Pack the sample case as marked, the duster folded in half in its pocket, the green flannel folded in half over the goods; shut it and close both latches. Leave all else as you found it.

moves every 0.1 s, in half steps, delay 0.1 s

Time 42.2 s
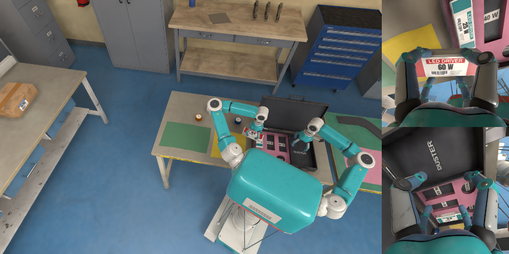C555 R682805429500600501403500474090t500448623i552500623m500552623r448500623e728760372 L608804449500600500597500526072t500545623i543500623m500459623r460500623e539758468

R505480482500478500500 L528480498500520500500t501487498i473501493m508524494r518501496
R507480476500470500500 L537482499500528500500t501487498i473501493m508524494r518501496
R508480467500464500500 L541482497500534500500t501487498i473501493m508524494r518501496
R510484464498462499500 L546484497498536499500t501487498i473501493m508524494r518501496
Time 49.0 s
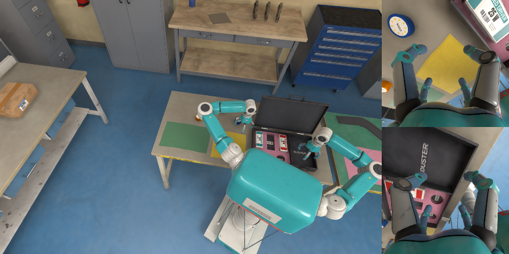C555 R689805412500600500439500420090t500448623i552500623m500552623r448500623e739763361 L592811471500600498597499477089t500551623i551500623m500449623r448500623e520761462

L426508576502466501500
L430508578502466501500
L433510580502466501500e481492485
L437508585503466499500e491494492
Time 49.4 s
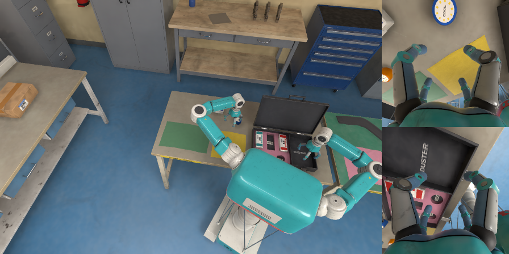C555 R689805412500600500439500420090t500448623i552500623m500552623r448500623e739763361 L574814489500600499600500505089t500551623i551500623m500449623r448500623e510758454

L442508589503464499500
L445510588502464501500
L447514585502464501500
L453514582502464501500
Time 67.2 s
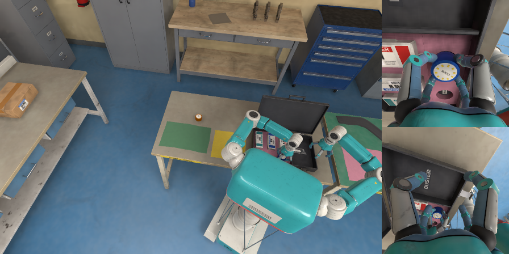C555 R708804414500600500439500421090t500448623i552500623m500552623r448500623e744762352 L659831417500600500558500419047t500529623i529500623m500469623r469500623e600778459

L498510499i477498491m497526489r525498490
Li477498490m497525489r525498490
Li477498490m497525489r525498490
Li477498490m497525489r525498490
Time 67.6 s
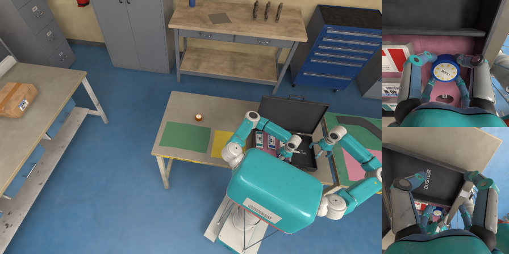C555 R708804414500600500439500421090t500448623i552500623m500552623r448500623e744762352 L659834418500600500558500419047t500529623i529500623m500469623r469500623e600779459

Lt500487495i482498493m498520492r519498493
Lt500496498i494499498m499507498r507499498
Lt500501500i501500500m500499500r499500500
Lt500502500i502500500m500498500r498500500
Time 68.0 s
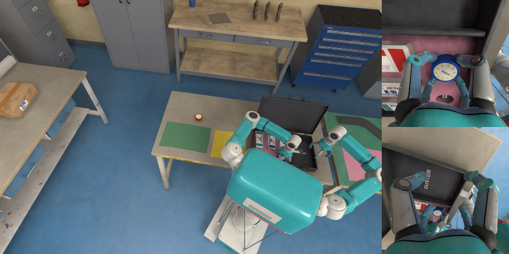C555 R708804414500600500439500421090t500448623i552500623m500552623r448500623e744762352 L659834418500600500558500419048t500530623i530500623m500469623r468500623e600779459

Lt500503500i503500500m500497500r497500500
Lt500505500i504500500m500497500r496500500
Lt500514500i512500500m500488500r489500500
Lt500517500i513500500m500485499
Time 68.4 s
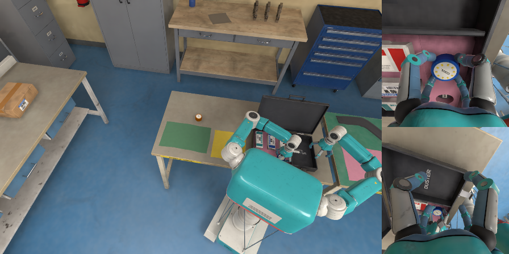C555 R708804414500600500439500421090t500448623i552500623m500552623r448500623e744762352 L659833418500600500558500419052t500531622i533500623m500466623r465500623e600779459

L500498500502498501500t500516500i514500500m500484499r490500500
Lt500505500i510500500m500487499r490500500
L498496499500500500500t500499500m500498500r492500500
L498478496t500497501i504500500m500503501
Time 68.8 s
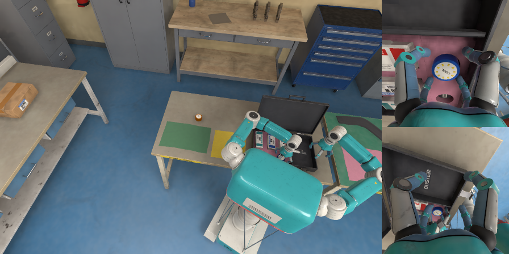C555 R708804414500600500439500421090t500448623i552500623m500552623r448500623e744762352 L659833418500600501559501419084t500548623i546500623m500450622r456500623e600779459

L495458497i499500500m500505501
L482448505i497500500r499500500
L466450518r502500500
L443460534r503500501
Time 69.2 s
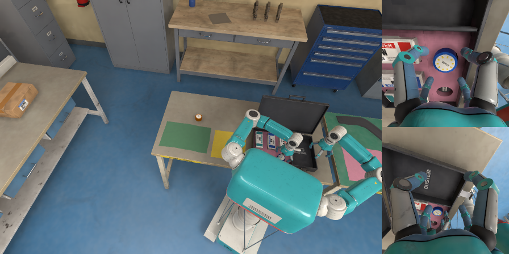C555 R708804414500600500439500421090t500448623i552500623m500552623r448500623e744762352 L656825419500600501559501419077t500545623i546500623m500455623r452500623e597774462

L422470546
L414476555
L412480558r501500500
L410484557
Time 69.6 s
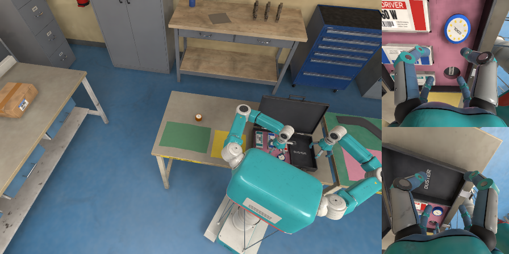C555 R708804414500600500439500421090t500448623i552500623m500552623r448500623e744762352 L640819429500600501559501419077t500545623i545500623m500455623r455500624e576771470

L407488555
L407490558
L408490560499502502500
L408490560
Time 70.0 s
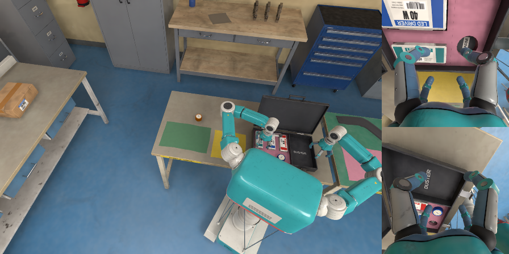C555 R708804414500600500439500421090t500448623i552500623m500552623r448500623e744762352 L619817442500600501559501419077t500545623i545500623m500455623r455500623e550768471

L407492558
L409492554
L411490553
L411490555
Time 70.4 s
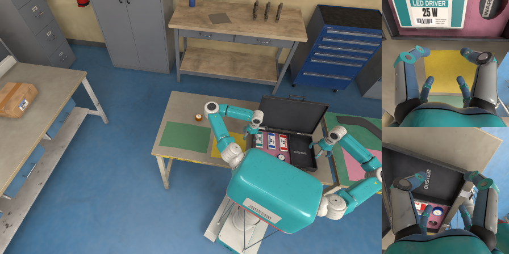C555 R708804414500600500439500421090t500448623i552500623m500552623r448500623e744762352 L601816453500600500558500419077t500545623i545500623m500455623r455500623e530765467

L413494559
L410496560
L408496560
L408496556
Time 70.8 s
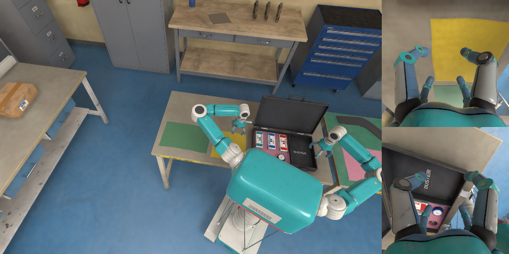C555 R708804414500600500439500421090t500448623i552500623m500552623r448500623e744762352 L582815466500600500558500419077t500545623i545500623m500455623r455500623e510758455

L411498555
L410500557500502500500
L409500559
L410500557
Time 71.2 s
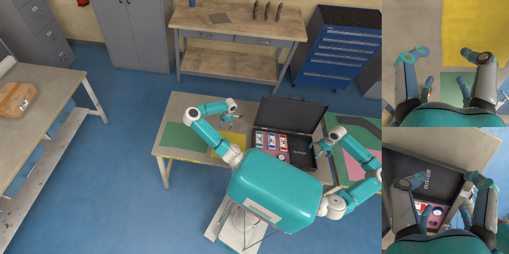C555 R708804414500600500439500421090t500448623i552500623m500552623r448500623e744762352 L559815480500600500557500418077t500545623i545500623m500455623r455500623e499749440

L413500557
L413500557
L410502557
L411504553502502501500
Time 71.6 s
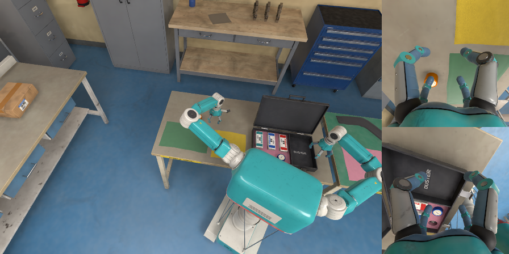C555 R708804414500600500439500421090t500448623i552500623m500552623r448500623e744762352 L542816491500600500557500418077t500545623i545500623m500455623r455500623e497746437

L414508551
L424510547
L433512544
L447512534
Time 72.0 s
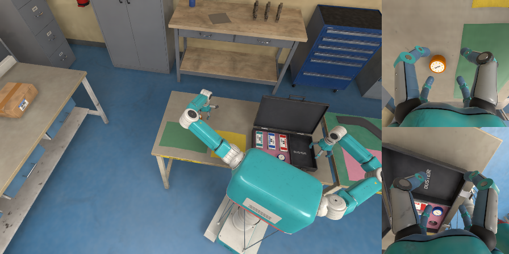C555 R708804414500600500439500421090t500448623i552500623m500552623r448500623e744762352 L522819504500600500557500418077t500545623i545500623m500455623r455500623e497749438

L461512522
L479506510
hold
hold
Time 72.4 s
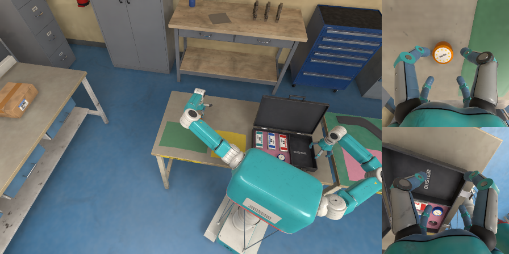C555 R708804414500600500439500421090t500448623i552500623m500552623r448500623e744762352 L515821508500600500557500418077t500545623i545500623m500455623r455500623e498750440

hold
hold
L502512504t500503500i503500500m500497500r497500500
L505530506
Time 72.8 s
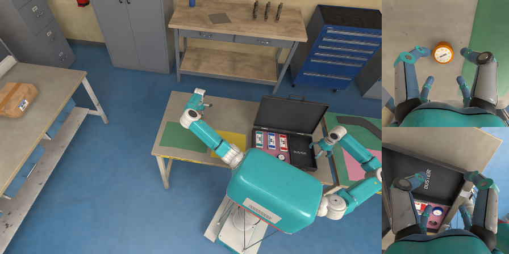C555 R708804414500600500439500421090t500448623i552500623m500552623r448500623e744762352 L515822509500600501557501418077t500545623i545500623m500455623r455500623e498751440

L505542503
L504542501i501500500m500499500
L501538498
L498530499501500498500
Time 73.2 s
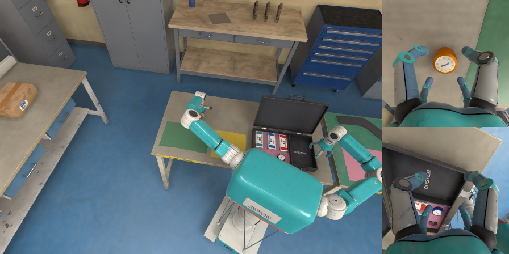C555 R708804414500600500439500421090t500448623i552500623m500552623r448500623e744762352 L516832509499600500557501418082t500548623i548500623m500452623r453500623e499755443

L499516497
hold
hold
hold
Lt500496500i496500500m500504500r504500500
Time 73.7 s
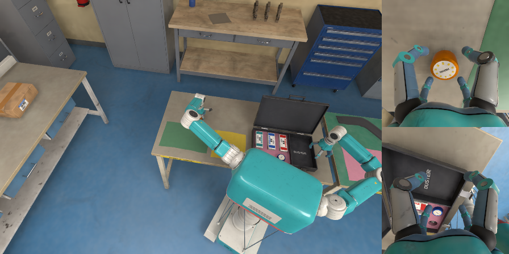C555 R708804414500600500439500421090t500448623i552500623m500552623r448500623e744762352 L516835509500600501557501418082t500548623i548500623m500452623r453500623e499756443

Lt500488500i488500500m500512500r512500500
Li488500500m500512500
Lt500488500i488500500m500512500r512500500
Lt500487500i488500500m500512500r512500500
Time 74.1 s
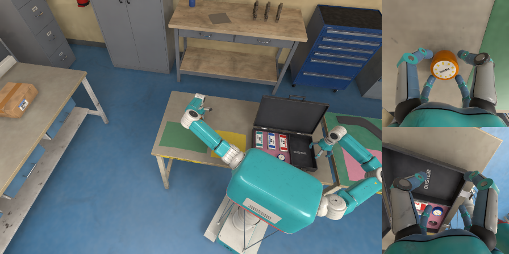C555 R708804414500600500439500421090t500448623i552500623m500552623r448500623e744762352 L516835509500600501557501418059t500536624i537500623m500463623r464500623e499756443

Lt500487500i488500500m500512500r513500500
Lt500487500i488500500m500512500r513500500
Lt500495498i495500498m500506498r505500498
Lt500489495i485500494m500516494r515500494
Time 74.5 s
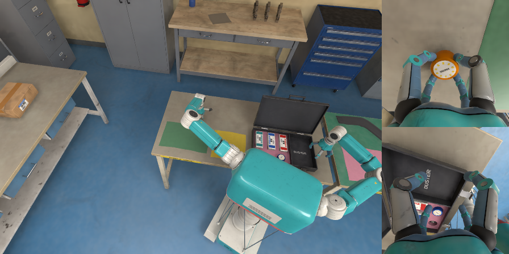C555 R708804414500600500439500421090t500448623i552500623m500552623r448500623e744762352 L516834509500600501557501418048t500529625i531500625m500468625r470500625e499756443

Lt500483491i476500489m500525488r524500488
Lt500480491i474500489m500527488r526500488
hold
L500492500t500481492
L500474500
